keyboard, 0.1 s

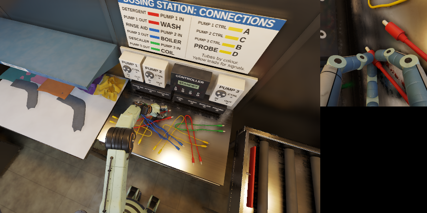R 22 992 506, 75 62 24, -59 79 -18, 8, tips 0 -9 143, 12 4 145, -13 4 145. Base. Camera 1909, -2 88 48, 100 2 0

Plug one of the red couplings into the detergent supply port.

> r4 x8 index 1 1 1 middle -1 1 1
